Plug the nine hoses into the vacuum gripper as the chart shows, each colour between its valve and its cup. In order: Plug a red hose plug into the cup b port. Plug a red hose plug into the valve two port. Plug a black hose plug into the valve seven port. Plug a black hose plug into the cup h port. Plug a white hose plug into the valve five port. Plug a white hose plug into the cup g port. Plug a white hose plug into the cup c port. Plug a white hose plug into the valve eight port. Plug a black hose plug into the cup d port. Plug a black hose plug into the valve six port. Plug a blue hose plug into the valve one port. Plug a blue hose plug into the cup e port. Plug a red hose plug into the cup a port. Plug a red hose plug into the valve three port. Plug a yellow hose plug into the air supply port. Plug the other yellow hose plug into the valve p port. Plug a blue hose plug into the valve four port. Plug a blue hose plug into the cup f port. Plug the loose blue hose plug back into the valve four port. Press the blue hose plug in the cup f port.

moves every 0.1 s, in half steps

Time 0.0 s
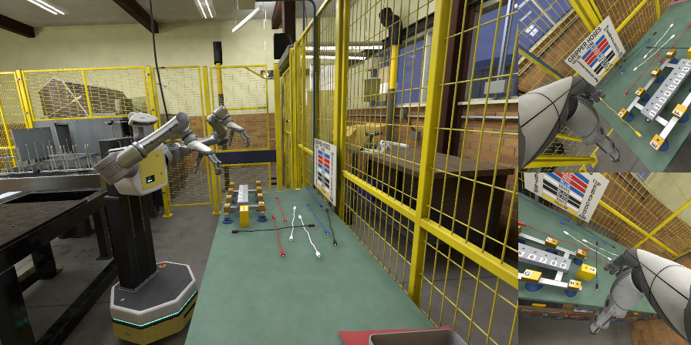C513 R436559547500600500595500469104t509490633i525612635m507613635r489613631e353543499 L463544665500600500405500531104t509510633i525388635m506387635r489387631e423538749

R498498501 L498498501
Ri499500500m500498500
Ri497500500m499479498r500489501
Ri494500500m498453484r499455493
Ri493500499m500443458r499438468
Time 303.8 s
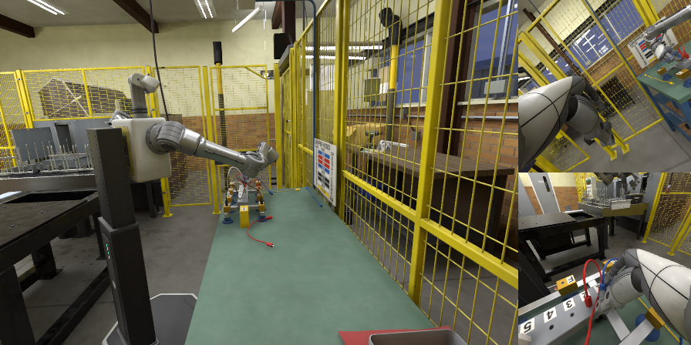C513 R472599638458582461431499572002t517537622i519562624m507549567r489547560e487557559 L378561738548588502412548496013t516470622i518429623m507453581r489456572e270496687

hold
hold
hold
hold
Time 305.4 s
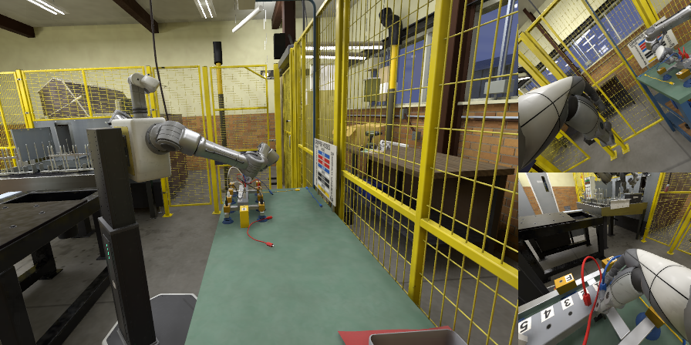C513 R473601639457582461431499573002t517537622i519562624m507549567r489547560e487556559 L378561738548588502412548496013t516470622i518429623m507453581r489456572e270496687

R499504496t502521491i504479488m500500501
R499506496t502522491
R499510498t502522491i504479488
R497512497t502522491i504479487
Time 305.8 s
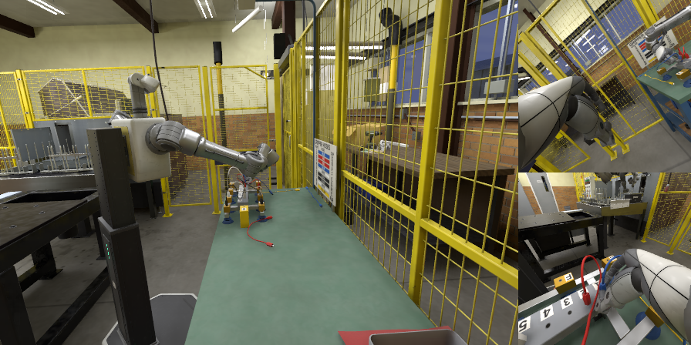C513 R473602639457582461431499573002t518537622i520561623m507549568r489547561e487556559 L377561738548588502412548496013t516470622i518429623m507453581r489456572e270496687

R497514497t502522491m500500499
R497514495t502522491
R499512496t502523491
Rt502523491
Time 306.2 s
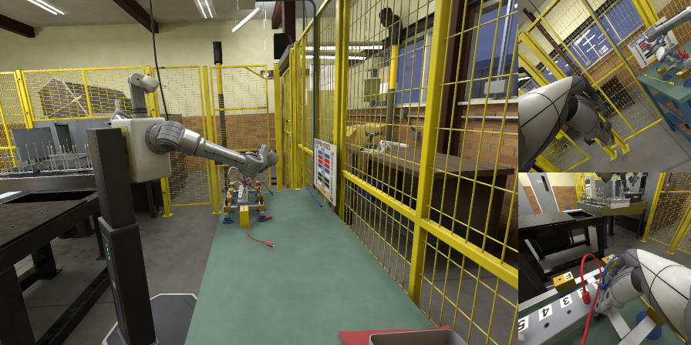C513 R473603639457582461431499573002t517537622i519561623m507549567r489547561e486557559 L377561738548588502412548496013t516470622i518429623m507453581r489456572e270496687

Rt502523491
Rt502522491
Rt502522491i504480488
R499504496t501516494i503486492m500499503r500499502
R499500496t500503499i500499498m500498508r500499506
R499498496t499495500i498509500m499501508r500496508
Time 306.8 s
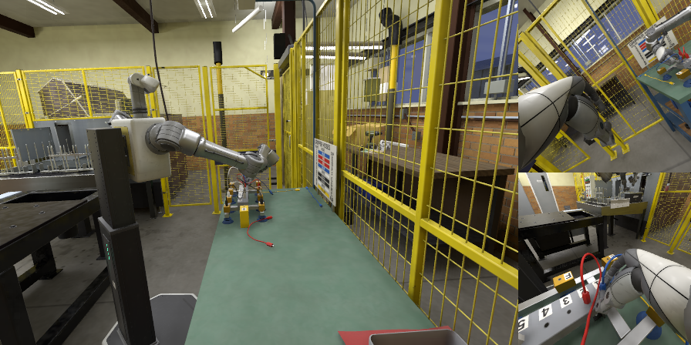C513 R473603639458582461431499573001t517537622i520562623m507547571r489546563e486557559 L378561738548588502412548496013t516470622i518429623m507453581r489456572e270496687

R500494498t499493501i498510501m499499508r500498508
R507480504t499493501i498509501m500500506
R514462512t499497500i499503500
R518442517
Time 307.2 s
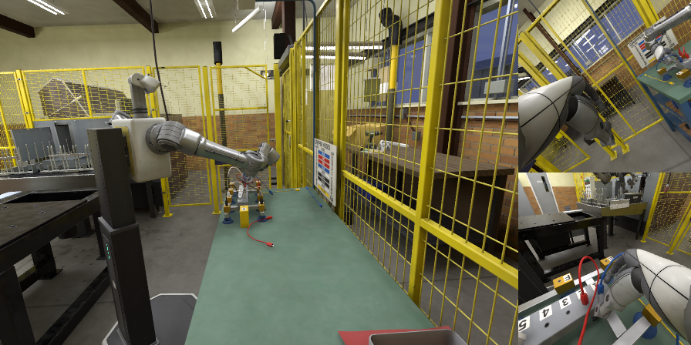C513 R474600639457582461431499573013t516530622i518572624m507547580r489544571e487555561 L378561738548588502412548496013t516470622i518429623m507453581r489456572e270496687

R520424518t500498500i500501500
R515408512t499495500i499506500
R507400506t499492500i499511500
R502394500t498490501i498515500
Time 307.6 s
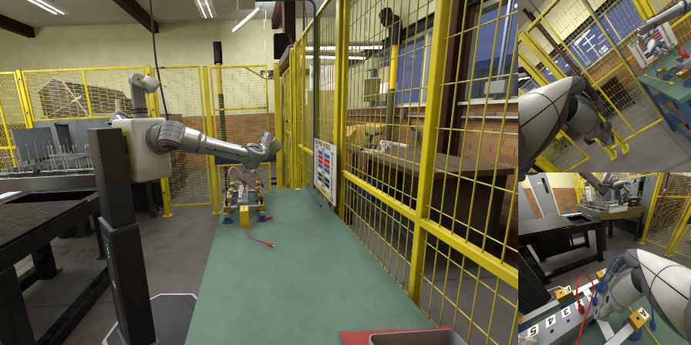C513 R478584643457582461431499573018t516527622i517575624m507547580r489544571e489546564 L378561738548588501412548496013t516470622i518429623m507453581r489456572e270496687

R501394496t500503500i500499500e515446508
R499402496t501506500e512448509
R499416496i501489500e508454508
R499448498t501505500i501495500
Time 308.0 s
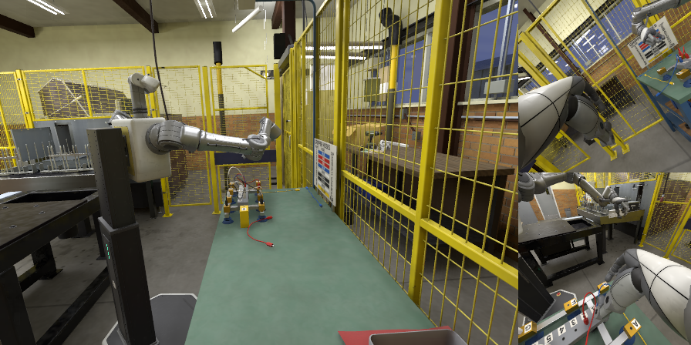C513 R478562643458582461431499573018t516527622i517575624m507547580r489544571e492536564 L377561738548588502412548496013t516470622i518429623m507453581r489456572e270496687

Rt500501500i500498500
R501496496t501505499i501495499m500500499r500500499
Rt500501500i500498500m500499500r500500501
R499498496t500503499i500497499r501500500
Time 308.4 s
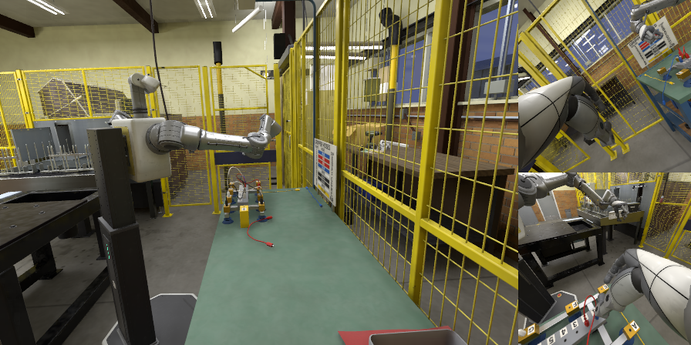C513 R478559643457582461431499573011t517531622i518571623m507547580r489544571e492534565 L378561738548588502412548496013t516470622i518429623m507453581r489456572e270496687

Rt500499500i500500501r500500501
hold
R497500495i500501500m500501500
hold
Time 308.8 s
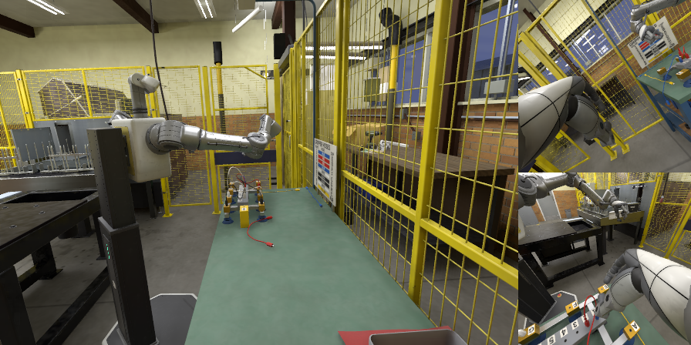C513 R478559643457582461431499573012t516531622i518571624m507547580r489544572e492535564 L378561738548588502412548496013t516470622i518429623m507453581r489456572e270496687

hold
hold
hold
hold
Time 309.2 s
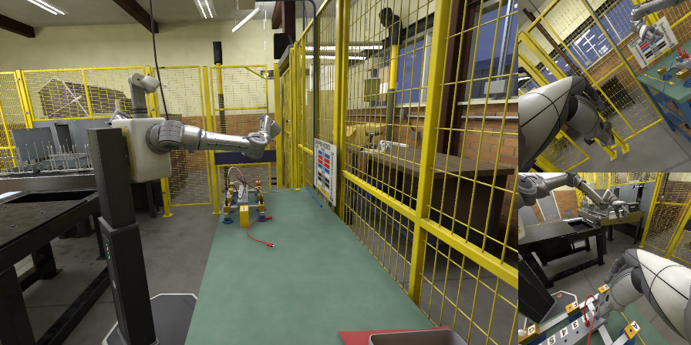C513 R477559643457582461431499573013t516531622i518571623m507547580r489544572e492535564 L378561738548588502412548496013t516470622i518429623m507453581r489456572e270496687

hold
hold
hold
hold
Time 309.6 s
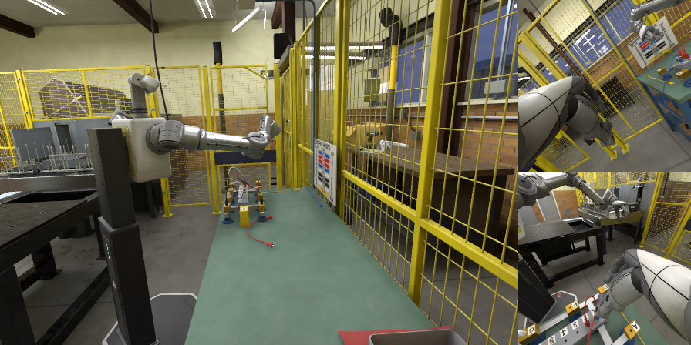C513 R477559643457582461431499573013t516531622i518571623m507547580r489544572e492535564 L378561738548588502412548496013t516470622i518429623m507453581r489456572e270496687

hold
hold
R521498474
R545498452
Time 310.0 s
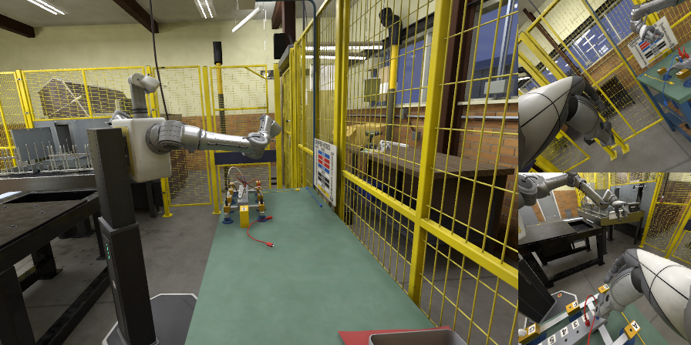C513 R479559642458582461431499573013t516531622i518571623m507547580r489544572e493535563 L377561738548588501412548496013t516470622i518429623m507453581r489456572e270496687

R565498432
R571498425e522474456
R565498430e520468462
R552496441e513478472
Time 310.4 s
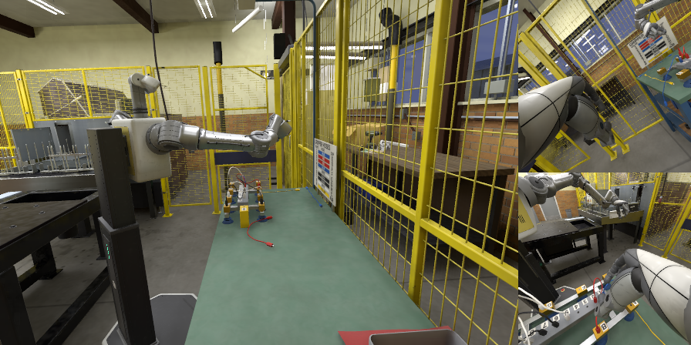C513 R493559628457582461432499573013t516531622i518571623m507547580r489544572e497531553 L378561738548588502412548496013t516470622i518429623m507453581r489456572e270496687

R530500464
R510498484
hold
R499498498
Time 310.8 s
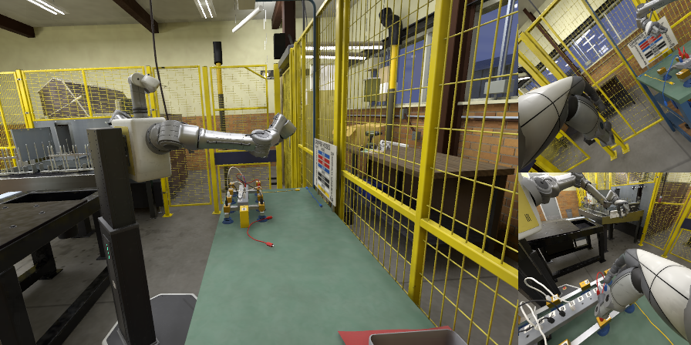C513 R497559624457582461431499573013t516531622i518571623m507547580r489544572e498530550 L377561738548588501412548496013t516470622i518429623m507453581r489456572e270496687

hold
hold
L500492485500498506500
L498488475498494514500
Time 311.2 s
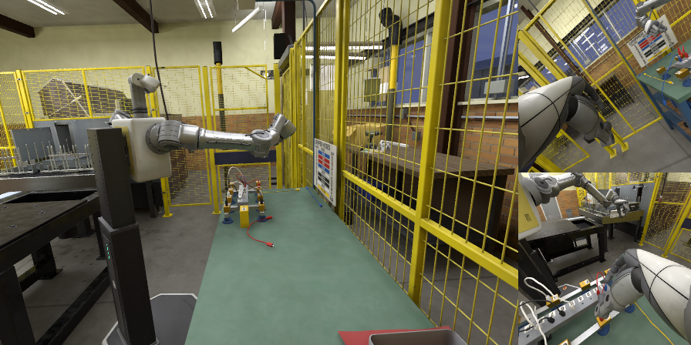C513 R497559624457582461431499573013t516531622i518571623m507547580r489544572e498530550 L378560737545589502411545495013t516470622i518429623m507453581r489456572e270495686

L496484468497490518500
L495482464499490520500
L497482464499490520500
L497486472498492516500
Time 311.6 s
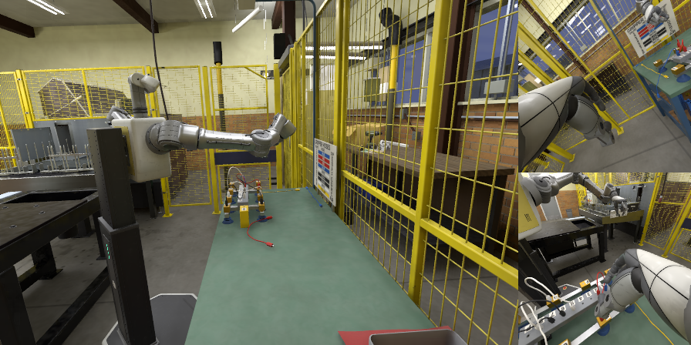C513 R497559624457582461431499573013t516531622i518571623m507547580r489544572e498530550 L376558731533594504406534489013t516470622i518429623m507453581r489456572e268490683

L498492485498496510500
L498496493499498504500
hold
L499498496
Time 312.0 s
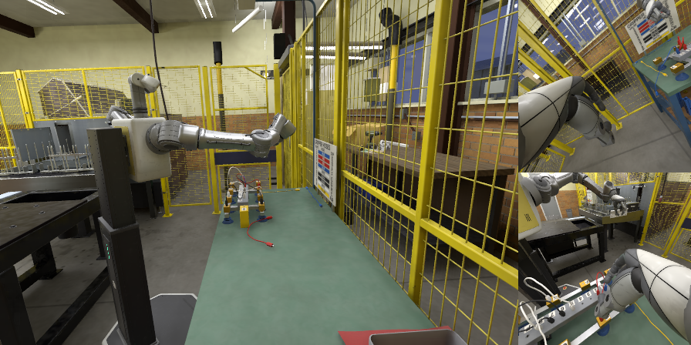C513 R497559624457582461431499573013t516531622i518571623m507547580r489544572e498530550 L376557729529596504405529486013t516470622i518429623m507453581r489456572e268489683

L499498498500502498500
L500502506499506496500
L502508517499510489500
L504512526500512484500
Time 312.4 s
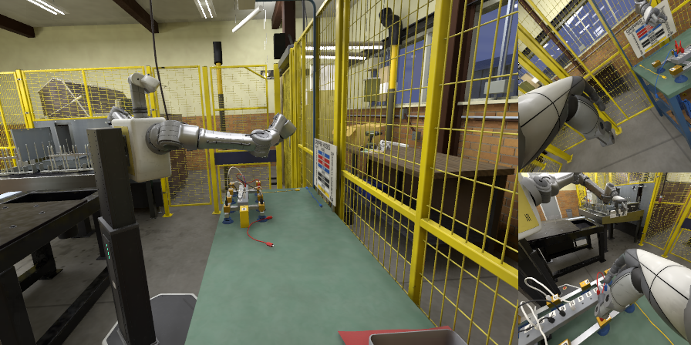C513 R497559624457582461431499573013t516531622i518571623m507547580r489544572e498530550 L377558732534594501407534491013t516470622i518429623m507453581r489456572e269491684

L505514528502512478500
L504512526504508478500
L503510519504504483500
L501504511503500488500
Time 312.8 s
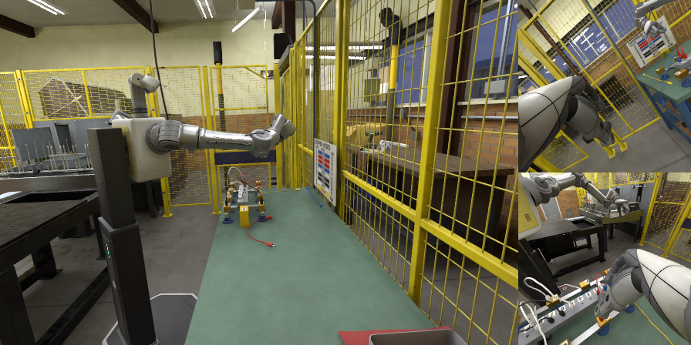C513 R497559624457582461431499573013t516531622i518571623m507547580r489544572e498530550 L378561738547588501412547497013t516470622i518429623m507453581r489456572e270496687

hold
hold
L499498496502500500500
hold
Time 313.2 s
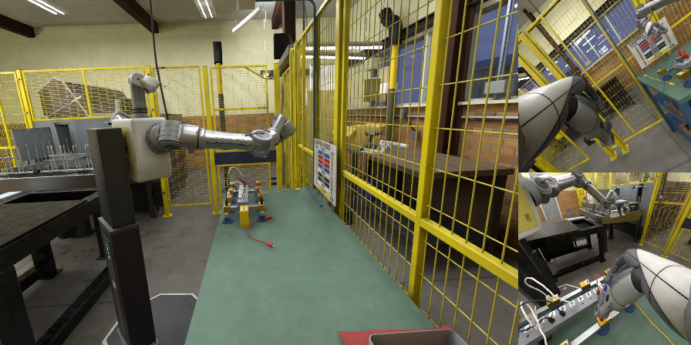C513 R497559624457582461431499573013t516531622i518571623m507547580r489544572e498530550 L378561738548588501412548497013t516470622i518429623m507453581r489456572e270496687

hold
R512498478505508497500
R524498456512518493500
R534498439517524490500
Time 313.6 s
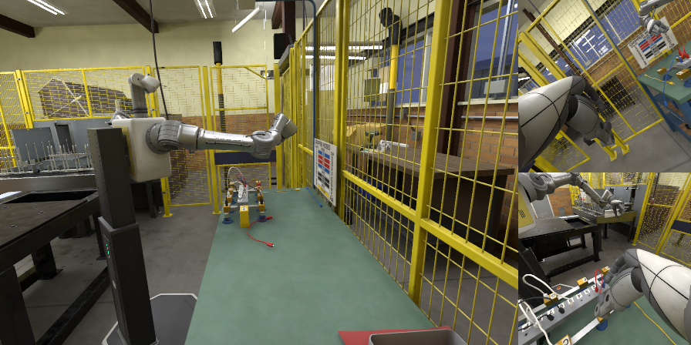C513 R499559621457584466436498577013t516531622i518571623m507547580r489544572e500531543 L378561738548588501412548497013t516470622i518429623m507453581r489456572e270496687

R538498431519528488500
R540498432520530487500
R538498433519528488500
R537498435519528488500e492498393
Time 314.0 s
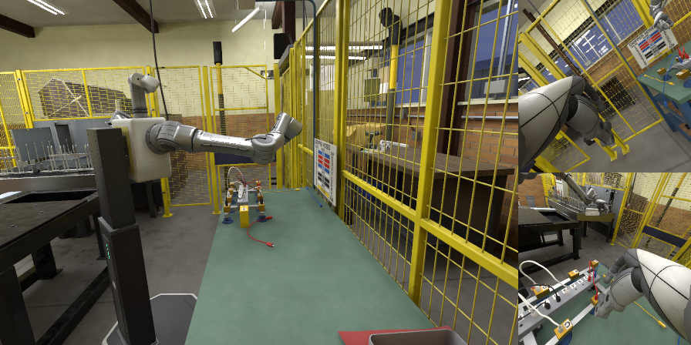C513 R507559608461591487452492587013t516531622i518571623m507547580r489544572e501533519 L378561738548588502412548497013t516470622i518429623m507453581r489456572e270496687

R538498433519530488500
R538500431520530487500
R538500431520528487500
R538500431519528488500
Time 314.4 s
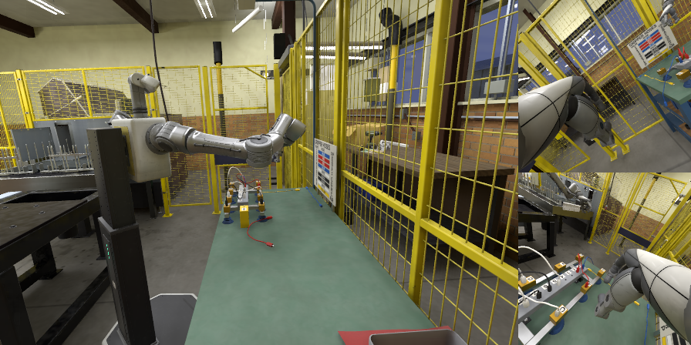C513 R517559594471595510472481594013t516531622i518571623m507547580r489544572e497532496 L378561738548588501412548497013t516470622i518429623m507453581r489456572e270497687

R538500433519528488500
R535502435519530488500
R535502435520530487500e458478413
R535502435518528486500
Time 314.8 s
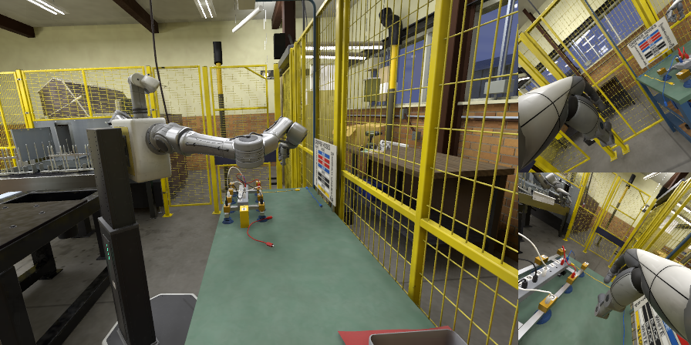C513 R526560581484594529490469595013t516531622i518571623m507547580r489544572e488529475 L378561738548588501412548497013t516470622i518429623m507453581r489456572e271497687

R533502434518528488500
R533502434519528488500
R533502436519528488500
R531502444518526488500
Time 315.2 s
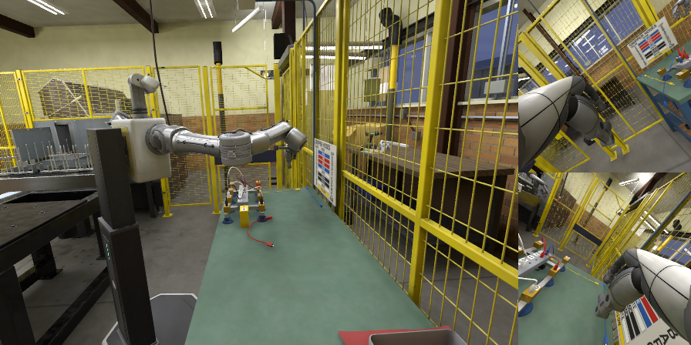C513 R534560568499590543506457590013t516531622i518571623m507547580r489544572e478524460 L378561738548588501412548497013t516470622i518429623m507453581r489456572e271497687

R524502453513522489500
R513502472508512494500
hold
hold
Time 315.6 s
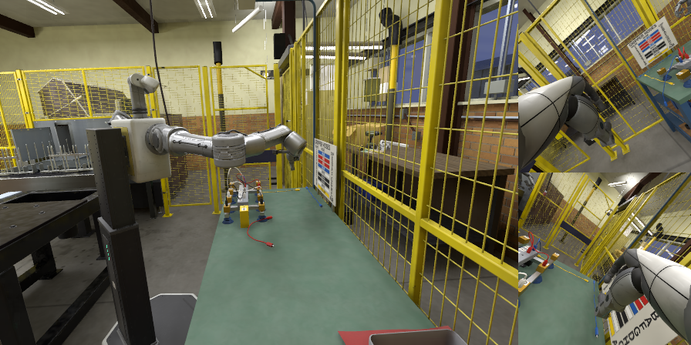C513 R537560564506588548511452587013t516531622i518571623m507547580r489544572e473524455 L378561738548588502412548497013t516470622i518429623m507453581r489456572e271497687

R498498500
B500500499
B500500490
B499500474
